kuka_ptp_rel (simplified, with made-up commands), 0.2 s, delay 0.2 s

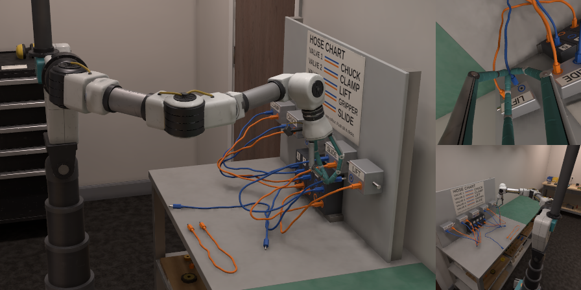R joints 86 54 -83 81 79 -79 -2, 719 -426 221, 27 0 -96, 84 48 24, 3, tips 0 -5 199, 10 6 197, -6 2 198. Torso joints 456. Base. Camera -142 -2156 1025, 27 90 -34, 96 -29 1

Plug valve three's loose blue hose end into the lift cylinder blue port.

PTP_REL {A1 -0.04, A2 -0.02, A3 -0.01, A4 -0.05, A5 -0.01, A6 0.05, A7 -0.03}
GRIP(0.0)
